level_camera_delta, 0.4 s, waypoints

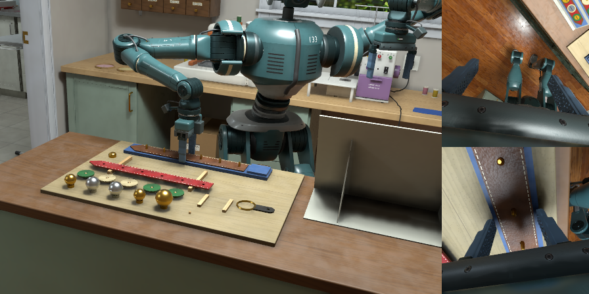R -70 546 1365, 0 100 0, 32 0 95, 65. L 512 259 1380, 0 100 0, -97 0 -23, 110. Base. Camera 581, 2 35 94, 100 -6 0

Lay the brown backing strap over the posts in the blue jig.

R500491502500500500501 L500500500 B500500500
